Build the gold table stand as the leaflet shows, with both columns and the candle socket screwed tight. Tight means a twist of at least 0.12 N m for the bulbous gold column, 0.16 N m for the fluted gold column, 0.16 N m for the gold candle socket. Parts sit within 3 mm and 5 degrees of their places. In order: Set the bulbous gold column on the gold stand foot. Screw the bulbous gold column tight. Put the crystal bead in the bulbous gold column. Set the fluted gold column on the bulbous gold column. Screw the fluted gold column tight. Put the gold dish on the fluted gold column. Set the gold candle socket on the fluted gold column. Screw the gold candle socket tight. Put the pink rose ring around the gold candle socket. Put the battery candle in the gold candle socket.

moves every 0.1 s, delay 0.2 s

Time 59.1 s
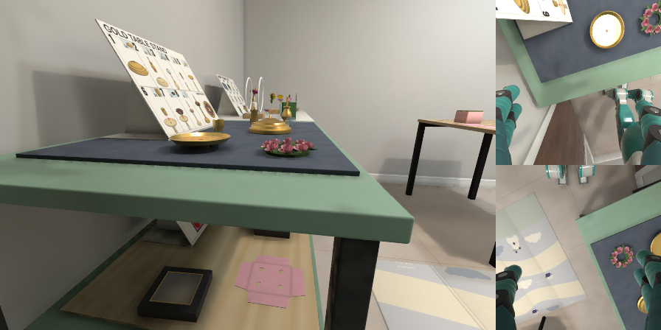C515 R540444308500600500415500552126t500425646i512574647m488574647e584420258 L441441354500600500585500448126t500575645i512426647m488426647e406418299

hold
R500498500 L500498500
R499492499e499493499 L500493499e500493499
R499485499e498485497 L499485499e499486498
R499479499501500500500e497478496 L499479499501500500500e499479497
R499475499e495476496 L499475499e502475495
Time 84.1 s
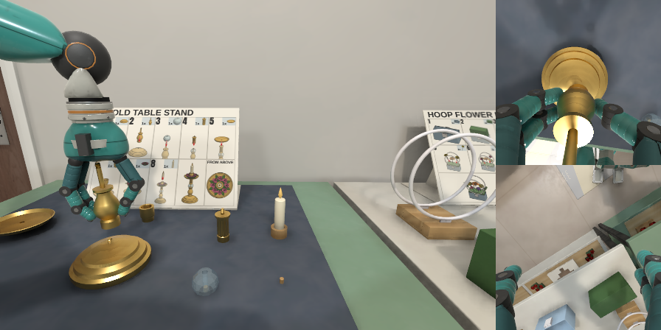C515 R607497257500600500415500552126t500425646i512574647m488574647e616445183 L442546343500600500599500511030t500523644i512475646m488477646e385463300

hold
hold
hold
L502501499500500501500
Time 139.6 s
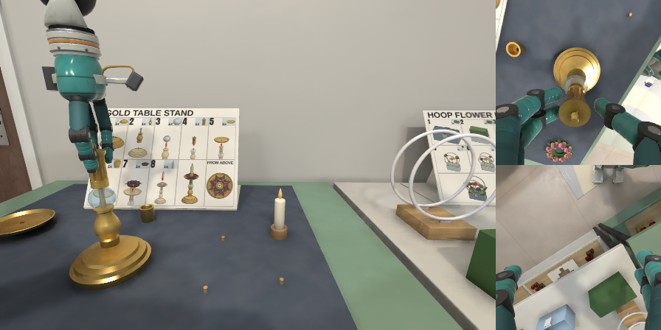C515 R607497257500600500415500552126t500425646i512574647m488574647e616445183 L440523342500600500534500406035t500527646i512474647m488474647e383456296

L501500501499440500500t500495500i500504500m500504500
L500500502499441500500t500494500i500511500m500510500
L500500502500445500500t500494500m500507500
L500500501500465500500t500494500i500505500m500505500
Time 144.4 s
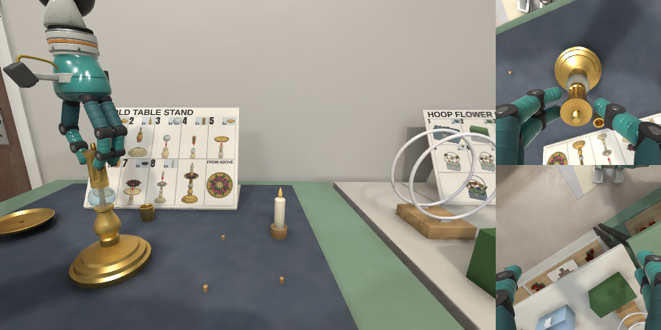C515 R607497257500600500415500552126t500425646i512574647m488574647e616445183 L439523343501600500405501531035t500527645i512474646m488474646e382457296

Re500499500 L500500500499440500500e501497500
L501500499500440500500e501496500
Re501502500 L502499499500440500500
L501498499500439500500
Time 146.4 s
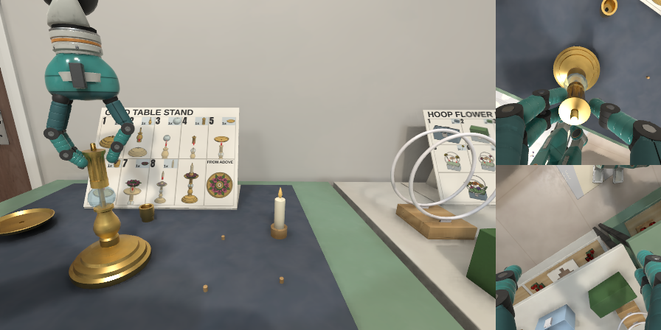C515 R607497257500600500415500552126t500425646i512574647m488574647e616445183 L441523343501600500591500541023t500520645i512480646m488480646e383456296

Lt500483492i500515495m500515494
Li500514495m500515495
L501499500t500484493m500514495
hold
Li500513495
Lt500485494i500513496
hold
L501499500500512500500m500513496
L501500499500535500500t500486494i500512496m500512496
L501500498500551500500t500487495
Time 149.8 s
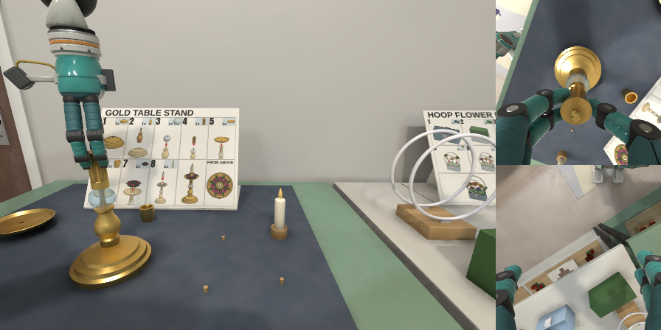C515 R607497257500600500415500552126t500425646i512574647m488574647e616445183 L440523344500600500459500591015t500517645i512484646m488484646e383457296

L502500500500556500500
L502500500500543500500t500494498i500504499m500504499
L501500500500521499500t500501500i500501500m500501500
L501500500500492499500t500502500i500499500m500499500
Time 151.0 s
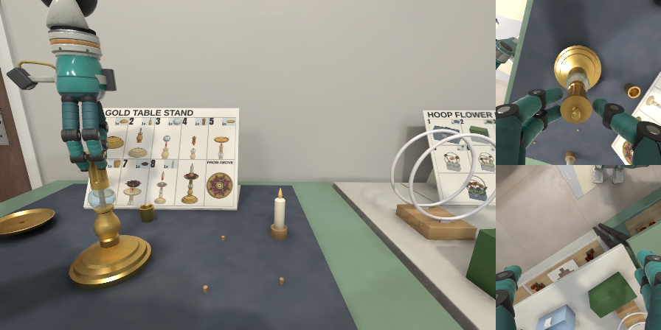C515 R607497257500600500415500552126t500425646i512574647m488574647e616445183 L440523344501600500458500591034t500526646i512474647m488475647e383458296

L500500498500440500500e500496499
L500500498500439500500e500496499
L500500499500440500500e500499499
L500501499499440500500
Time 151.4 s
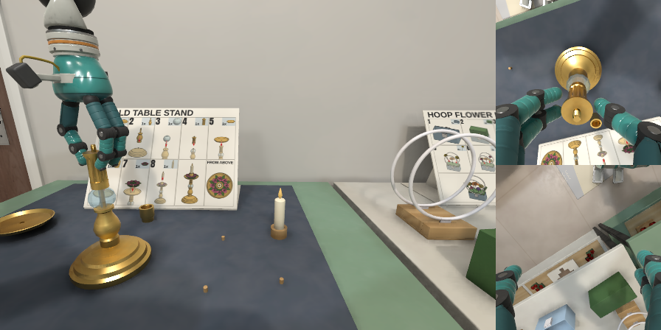C515 R607497257500600500415500552126t500425646i512574647m488574647e616445183 L440524343501600500403500524035t500526646i512474647m488475647e382457296

L501500499499440500500
L501498499500440500500
L500500498500439500500
L501501499500440500500
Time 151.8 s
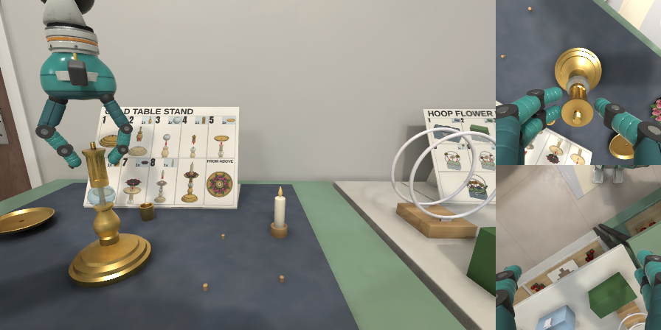C515 R607496257500600500415500552126t500425646i512574647m488574647e616445183 L440522343501600500420500440035t500526646i512474647m488475647e382456295

L501501500500440500500
L501500500499440500500
L501499500499440500500e501498501
L501499501500440500500e502497502
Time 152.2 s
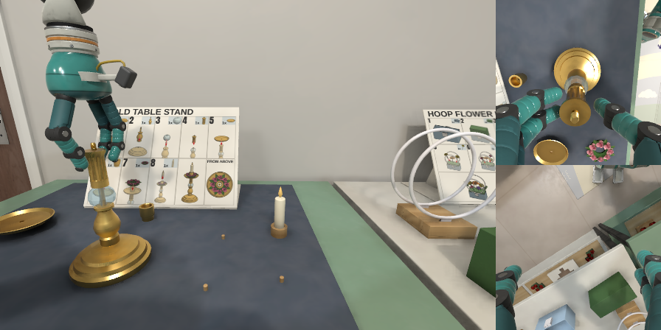C515 R607496257500600500415500552126t500425646i512574647m488574647e616445183 L440523342500600500497500400035t500526646i512474647m488475647e382456296

L501499501500439500500e501498501
L501502501499440500500e502500503
L501500502500440500500
L500499501500440500500t500495500i500508500m500508500
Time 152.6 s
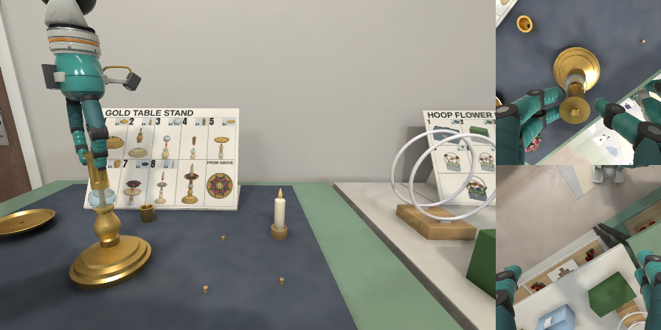C515 R607497257500600501415500552126t500425646i512574647m488574647e616445183 L441523343500600500568500427035t500526646i512474647m488475647e383456296

L500500501500440500500i500511500m500510500
L500500501500453501500t500495500i500505500m500505500
L500500501500476501500t500495500i500502500m500505500
L501500500t500495500i500499500m500500499
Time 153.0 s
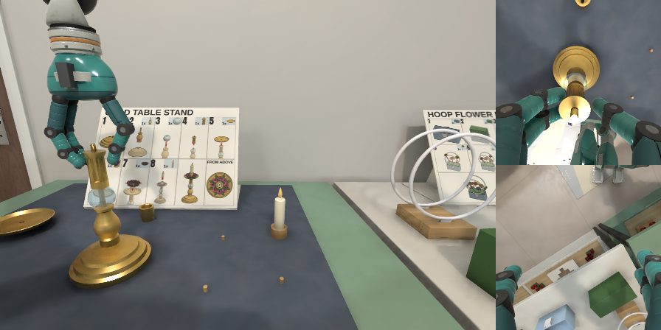C515 R607497257500600500415500552126t500425646i512574647m488574647e616445183 L441523343501600500600499506029t500524646i512477647m488478647e383456296

Lt500497499i500504499m500503499
Lt500493497i500508497m500508497
Lt500489495i500513496m500512496
L501500500500504499500t500488495i500513496m500512496
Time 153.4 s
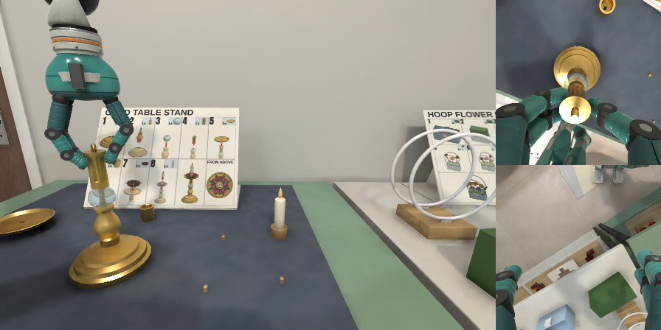C515 R607497257500600500415500552126t500425646i512574647m488574647e616445183 L441523343500600500593500538019t500518645i512481647m488482647e383456296

L500500500500523499500t500487495i500514496m500513496
L500500499500544500500m500512496
L500501499500555500500i500513496
L500501499500557500500t500490496i500510497m500509497
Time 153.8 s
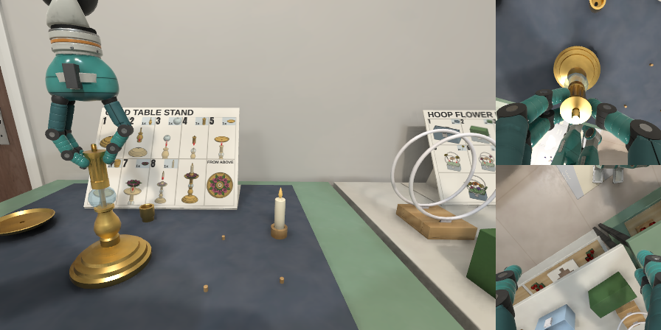C515 R607497257500600500415500552126t500425646i512574647m488574647e616445183 L441523343501600500597500525015t500516644i512483646m488484646e383456296

L500501499500557500500i500511496
L500501499500557500500t500489496
L500501499500557499500t500490496
L499501499500557499500
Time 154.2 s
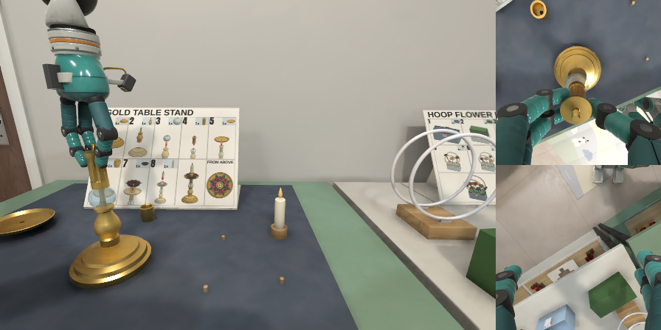C515 R607497257500600500415500552126t500425646i512574647m488574647e616445183 L440523343500600500584500446015t500516644i512483647m488484646e383457296

L499501499500556500500e499497499
L499501500500557500500e500498499
L499501500500557500500e500498499
L499501500500556500500i500510497m500508497
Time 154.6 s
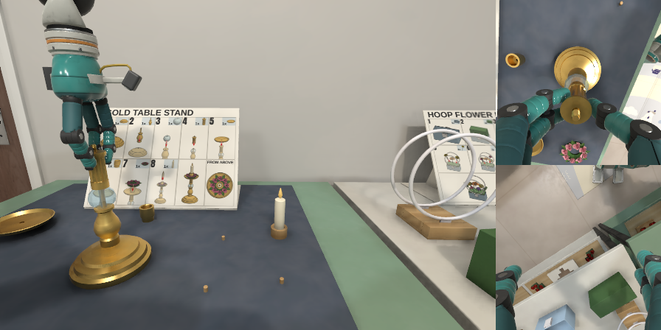C515 R607497257500600500415500552126t500425646i512574647m488574647e616445183 L440523342500600500506500400015t500516644i512483646m488484646e382457295

L499501500500556500500
L500502500500557500500
L500501501500557500500
L500501501500557500500
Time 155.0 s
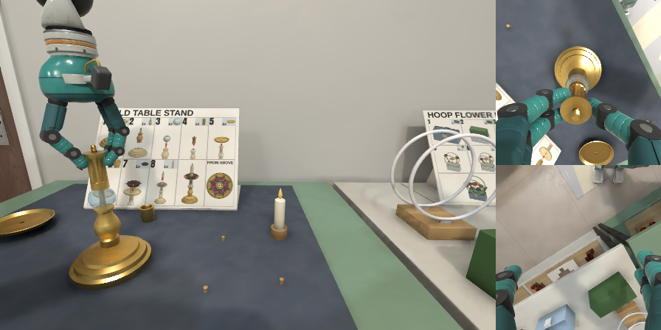C515 R607497257500600500415500552126t500425646i512574647m488574647e616445183 L439524343501600501430501428015t500516644i512483646m488485646e382456295

L500501501500557501500
L500501501500556501500
L500501501500556500500
L501501501500556500500
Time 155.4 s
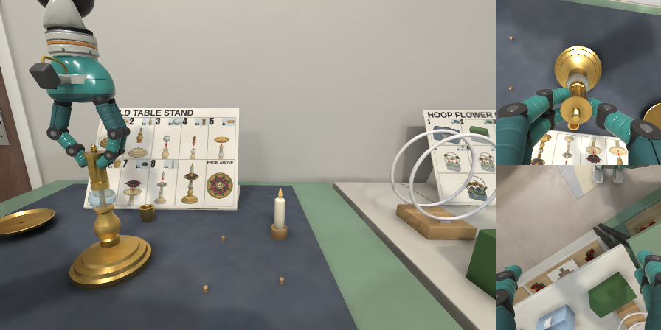C515 R607497257500600500415500552126t500425646i512574647m488574647e616445183 L439524343500600500400500505015t500517644i512483646m488485646e382457295

L501501501500556500500
L501501501500557500500e501499502
L501501501500557500500e502498502
L502501500501557500500
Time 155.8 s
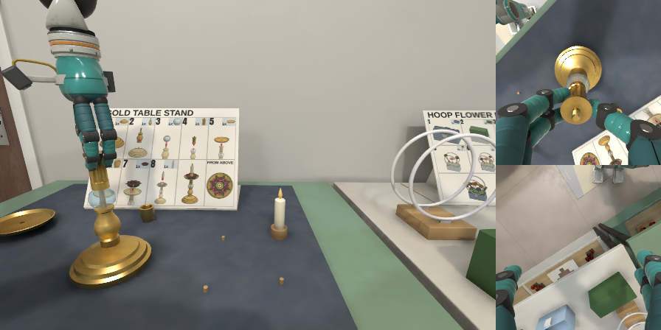C515 R607497257500600500415500552126t500425646i512574647m488574647e616445183 L440524344501600500428501569015t500517644i512483646m488485646e382458296

L501501500501557500500
L501501500500556500500
L502501500500556500500
L502501500501552500500t500492497i500508497m500506498
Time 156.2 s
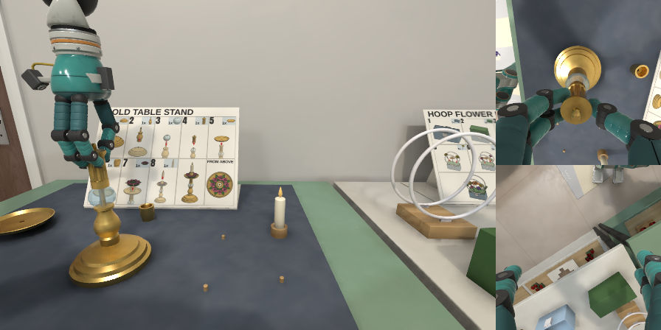C515 R607496257500600500415500552126t500425646i512574647m488574647e616445183 L440523344500600500514500599015t500517644i512483647m488485646e383457296

L501501500501533500500t500498499i500503499m500502499
L500501500500508500500t500501500i500499500m500499500
L500501501500478500500t500502500i500498500m500498500
L499501502500455500500t500503500i500497500m500497500
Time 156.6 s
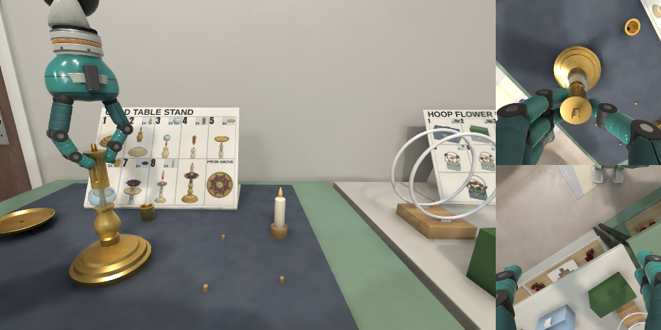C515 R607496257500600500415500552126t500425646i512574647m488574647e616445183 L441523344500600500567500575016t500517644i512483647m488484646e383457297

L499500501500445499500t500504500i500496500m500496500
L499500500500443499500t500507501i500493500m500492500
L499500500500443500500i500495500e500496499
L498500500499444501500t500504501
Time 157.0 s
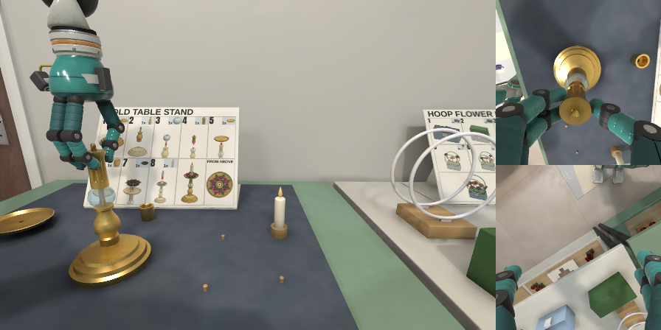C515 R607496257500600500415500552126t500425646i512574647m488574647e616445183 L440523344501600500509500600025t500521645i512478647m488480646e383457296

L499499500500443500500t500502500m500499500
L499501499499443500500
L499500499500442500500t500501500
L499500499500442500500
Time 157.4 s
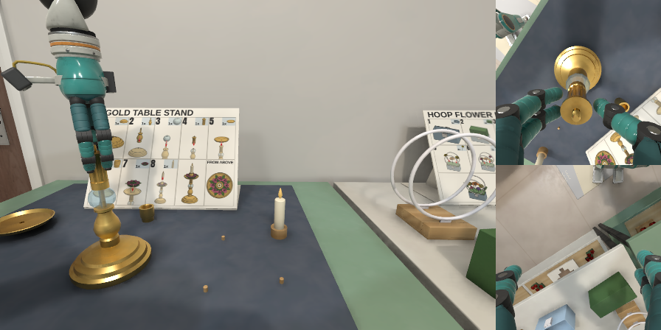C515 R607497257500600500415500552126t500425646i512574647m488574647e616445183 L440524344500600500440500580034t500526645i512474647m488474646e383457296

L499500499500444500500
L500500499499443500500
L500500498499443500500
L501500498500443500500
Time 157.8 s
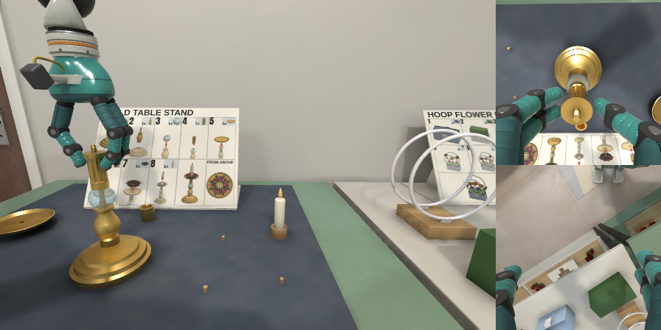C515 R607497257500600500415500552126t500425646i512574647m488574647e616445183 L439524343501600500400501508035t500526645i512474647m488474646e382457296

L501500499500444500500
L501500499500443500500
L501500499500443500500
L501500500500443500500e501496500
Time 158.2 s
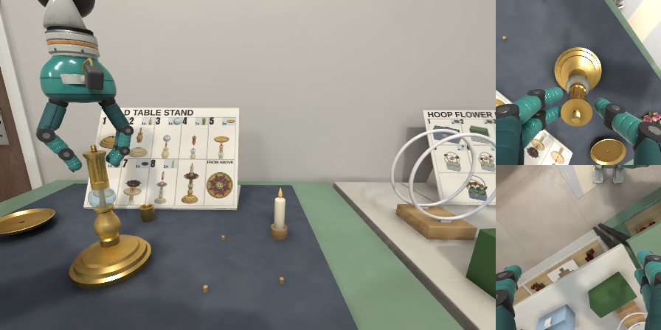C515 R607497257500600500415500552126t500425646i512574647m488574647e616445183 L440524343500600500435500424035t500526645i512474647m488474646e382457296

L501500500499443500500
L501499500500443500500
L501502500499443500500
L501500501500444500500t500496500i500505500m500504500
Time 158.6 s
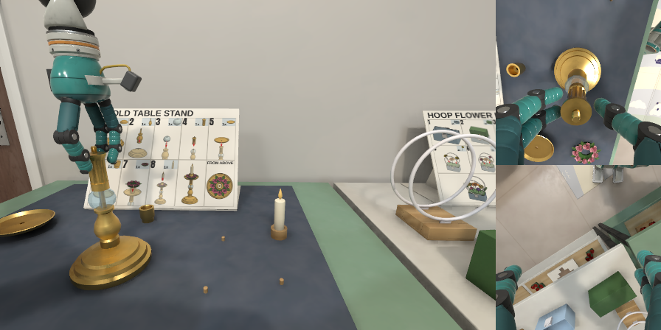C515 R607497257500600500415500552126t500425646i512574647m488574647e616445183 L440524342500600500514500401035t500526645i512474647m488474646e382456296

L501499501500443500500t500488500i500512500m500511500
L501500501500447500500t500488500i500512500m500511500
L501500501500467500500t500498499i500502499m500502499
Lt500493496i500506497m500506497
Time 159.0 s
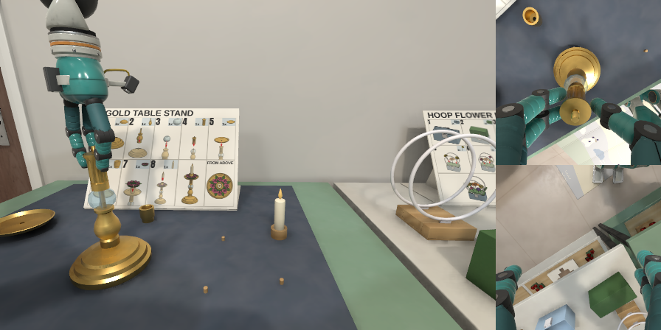C515 R607497257500600500415500552126t500425646i512574647m488574647e616445183 L441524343500600500583500444022t500520646i512481647m488480647e383457296

L500500499500498500500t500485493i500511495m500512495
L500500499t500481491i500515494m500516494
hold
L500499500500504500500t500482492i500515494m500516494
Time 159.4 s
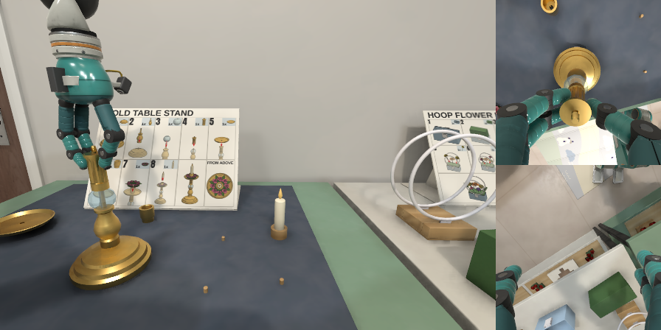C515 R607497257500600500415500552126t500425646i512574647m488574647e616445183 L441524343500600500592500462016t500516644i512484646m488482646e383457296

L500500499500522500500
L499501498500542500500
L499501498500551500500
L498502499500553500500
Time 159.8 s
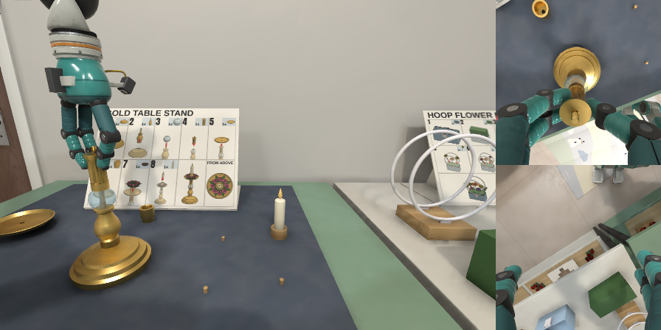C515 R607497257500600500415500552126t500425646i512574647m488574647e616445183 L441524343500600500582500443015t500515644i512484646m488483646e383457296

L498502499500553500500
L498501499500553500500
L498501500500553500500e500497500
L498501500500553500500
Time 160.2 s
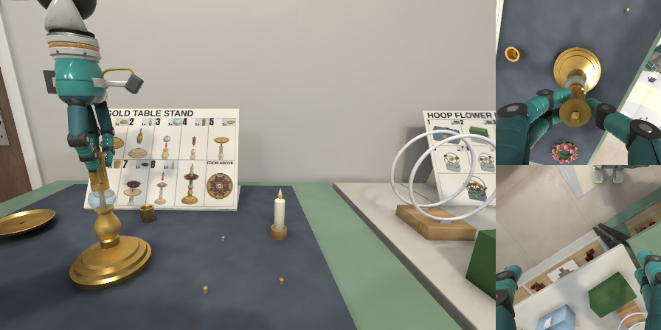C515 R607497257500600500415500552126t500425646i512574647m488574647e616445183 L440524342500600500527500404015t500515644i512484646m488483646e382457296

L499501500500553500500
L498501501500552500500
L499501501500553500500
L499501501500551500500
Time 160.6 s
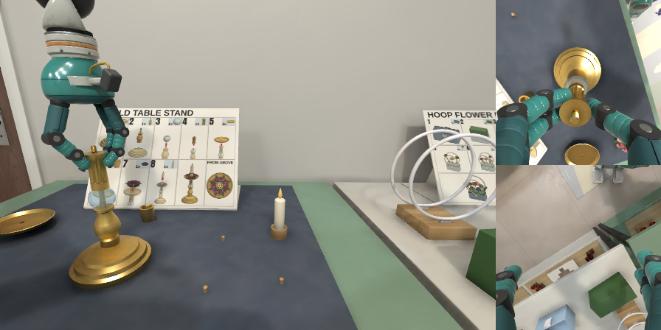C515 R607497257500600500415500552126t500425646i512574647m488574647e616445183 L440524342500600500443500418015t500515644i512484646m488483646e382457295

L499501501500542500500
L499501501500533500500
L500501501500528500500
L500501501500528500500
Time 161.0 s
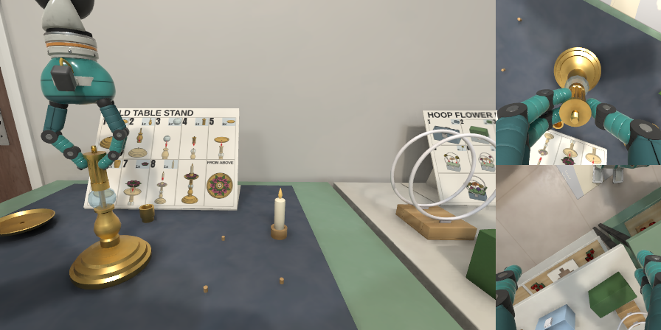C515 R607497257500600500415500552126t500425646i512574647m488574647e616445183 L439524343501600500404500472015t500515644i512484646m488483646e382457295

L500501501500527500500
L500501501500527500500
L500501501500527500500
L500501501500527500500
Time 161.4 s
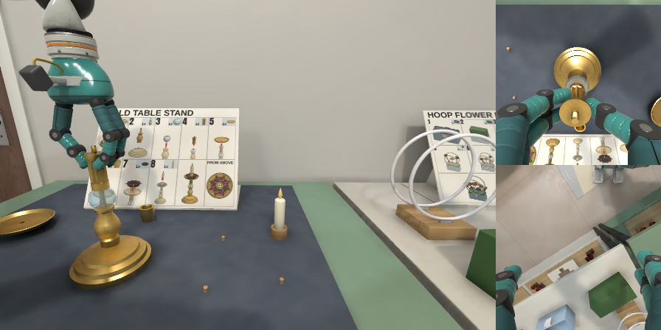C515 R607497257500600500415500552126t500425646i512574647m488574647e616445183 L439524343501600500400501507015t500515644i512484646m488483646e382457295

L500501501500527500500
L500501501500526500500e500497500
L500501500500520500500
L500501500500513500500
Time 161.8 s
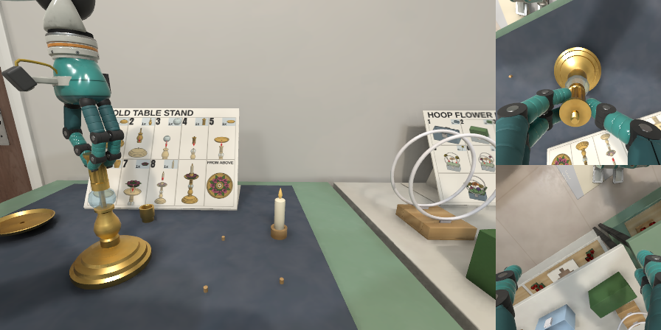C515 R607497257500600500415500552126t500425646i512574647m488574647e616445183 L439524343500600500413501550015t500515644i512484646m488483645e382458296

L500500500500496500500
hold
hold
hold
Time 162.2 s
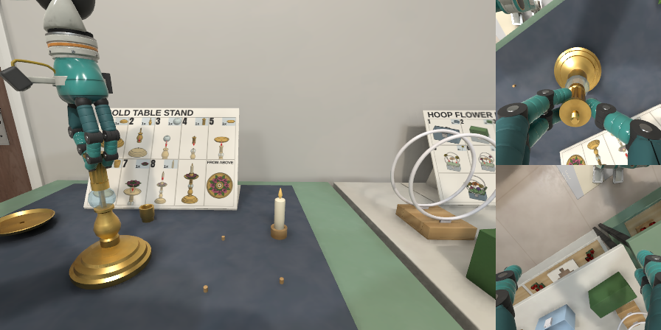C515 R607497257500600500415500552126t500425646i512574647m488574647e616445183 L439524343501600499419501558014t500515644i512485646m488483646e382457296

hold
L500498500500506500500
L500497500500511500500
L501498500501511500500
L501498500501508500500
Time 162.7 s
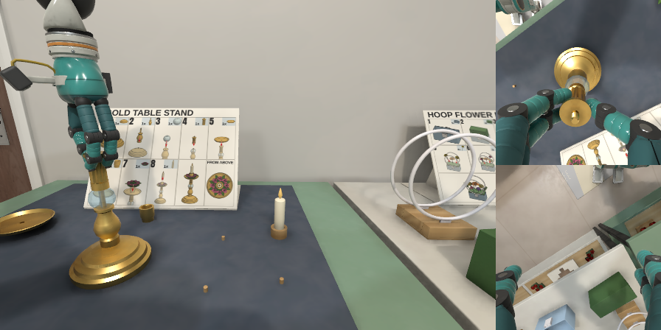C515 R607497257500600500415500552126t500425646i512574647m488574647e616445183 L439524343500600499420501561014t500515644i512485646m488483646e382457295

hold
hold
hold
hold
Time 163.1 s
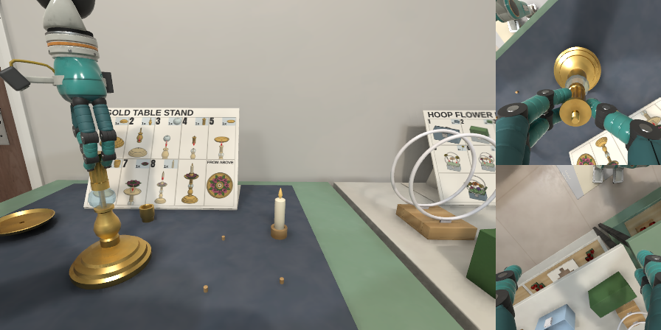C515 R607497257500600500415500552126t500425646i512574647m488574647e616445183 L439524343500600500426500567014t500516644i512485646m488483646e382457295

L501499499
L501500499
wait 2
L500500500499503500500
L500501500499505500500
L500501500500504500500
L500501500500503500500
hold
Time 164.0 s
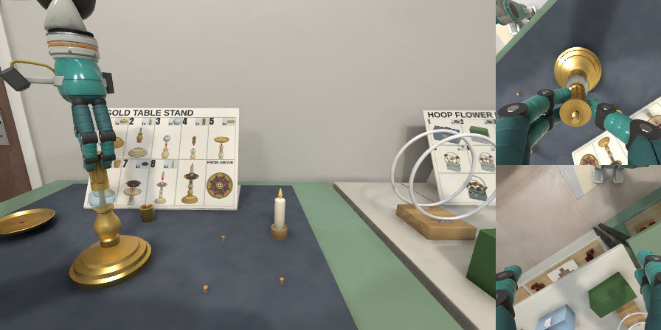C515 R607497257500600500415500552126t500425646i512574647m488574647e616445183 L439524343500600500428501570014t500516644i512485646m488483645e382457296

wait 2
Lt500485494i500512496m500514495
Lt500489495i500509497m500510496
Lt500496499i500503499m500504499
Lt500501500i500499500m500499500
Lt500502500i500498500m500498500
Lt500503500i500497500m500497500
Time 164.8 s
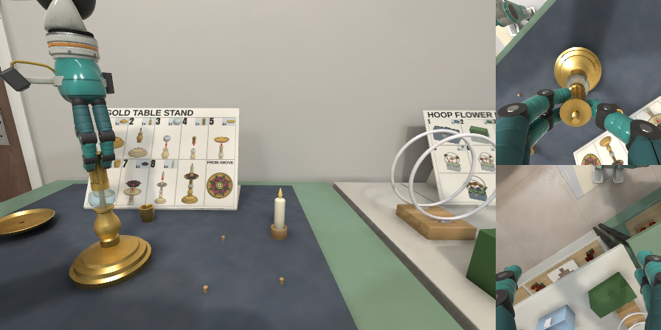C515 R607497257500600500415500552126t500425646i512574647m488574647e616445183 L439524343501600500429501571015t500516644i512484646m488483645e382457296

L500500500t500503500i500497500m500497500
Li500497500m500497500
Lt500502500i500497500m500498500
Lt500505500i500495500m500496500
Lt500508501i500492501m500493501
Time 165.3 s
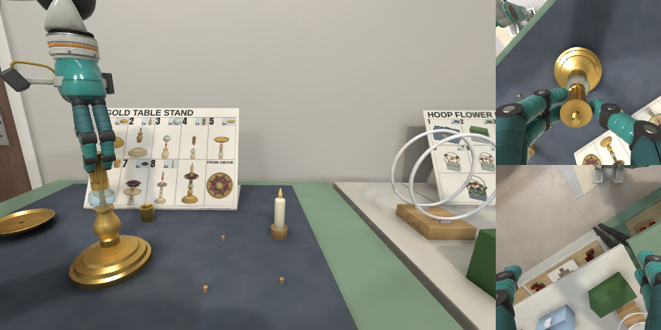C515 R607497257500600500415500552126t500425646i512574647m488574647e616445183 L439524343500600499430501571024t500521645i512480646m488479646e382457296

Lt500507501
Lt500505501
hold
hold
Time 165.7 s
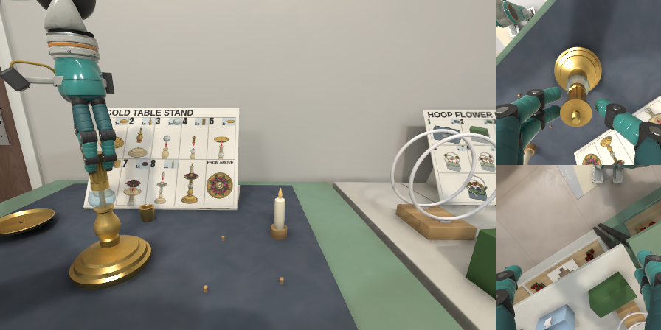C515 R607497257500600500415500552126t500425646i512574647m488574647e616445183 L439524343501600500430501571039t500529646i512472647m488472647e382457296

Lt500502500i500498500m500498500
L500496500
L501490500m500499500
L501481500500499500500
L500473500
L500467499500499500500
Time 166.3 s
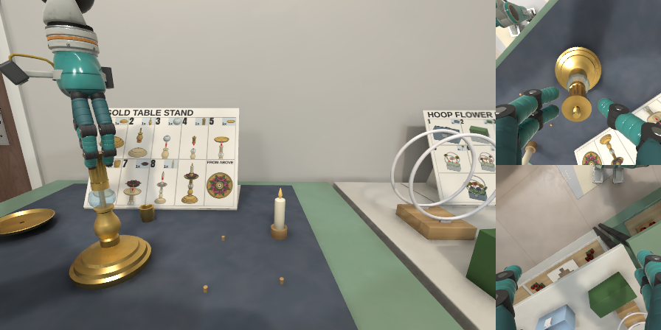C515 R607497257500600500415500552126t500425646i512574647m488574647e616445183 L440521343501600500430501571043t500531646i512470647m488470647e382457296

L499466500500499500500t500502500i500498500m500498500
L494472503500498500500
L487484506500498500500t500503500i500496500m500496500
L475501512500498500500t500506500i500493500m500493500
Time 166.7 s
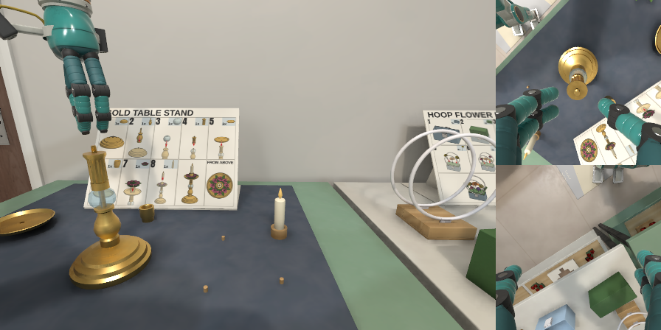C515 R607497257500600500415500552126t500425646i512574647m488574647e616445183 L439508343501600500428501570045t500532646i512469647m488470647e382454295

L465517516500497500500t500503500i500496500m500496500
L458529519500497500500t500510500i500490500m500490500
L455533520500497500500t500504500i500497500m500497500
L454534520500497500500t500511500i500490500m500490500
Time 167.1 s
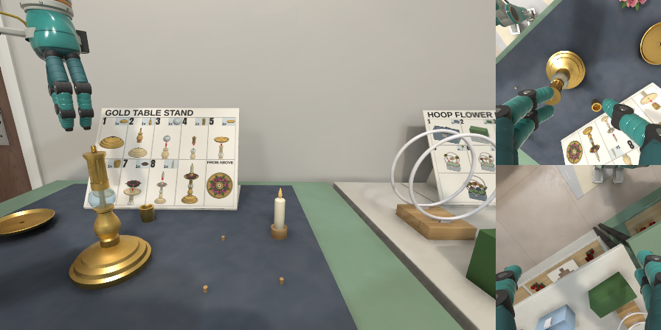C515 R607497257500600500415500552126t500425646i512574647m488574647e616445183 L427510349501600500426501567055t500536646i512464647m488464647e380453292

L454534521501497501500t500504500i500497500m500496500
L455534521501497501500t500511500i500489500m500489500
L455534521501496500500t500504500i500496500m500496500
L456534520501496500500t500510500i500489500m500489500
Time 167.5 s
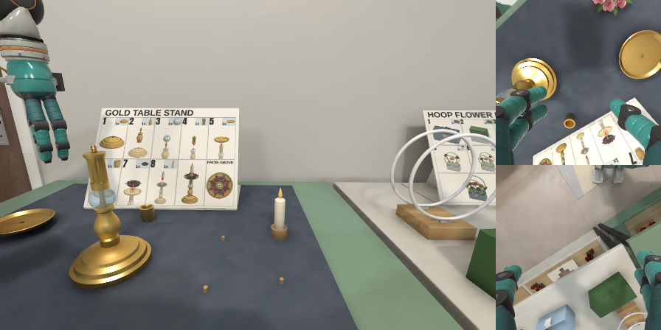C515 R607497257500600500415500552126t500425646i512574647m488574647e616445183 L408525358501600500423501564072t500546646i512456647m488456647e378455290

L455534519501497501500t500503500i500496500m500496500
L455534519501497501500t500511500i500489500m500489500
L455533518500497500500t500503499i500497499m500497499e511522517
L463530516500498500500t500510499i500490499m500490499
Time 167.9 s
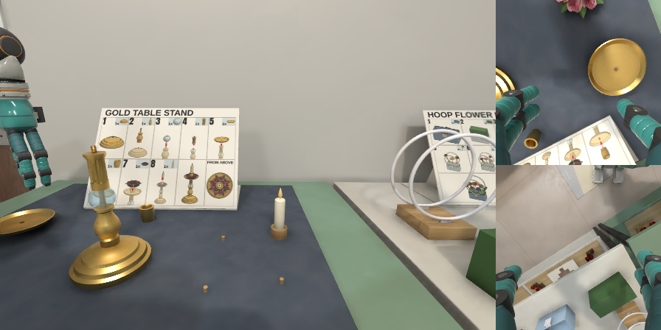C515 R607497257500600500415500552126t500425646i512574647m488574647e616445183 L388539366501600500420501559089t500554646i512447647m488447647e379461294

L473525515501498501500t500503500i500498500m500498500
L484518509t500510500i500490500m500490500
L492511504t500510501i500486500m500487500
L497505501t500508501m500488500
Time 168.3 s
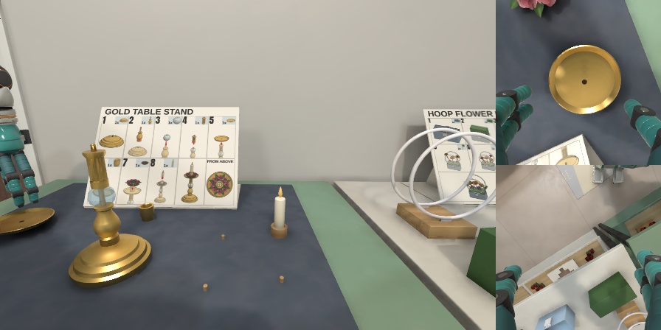C515 R607496257500600500415500552126t500425646i512574647m488574647e616445183 L373551373501600500418501557105t500562646i512440647m488439647e384471301

hold
Lt500504499i500499500
hold
hold
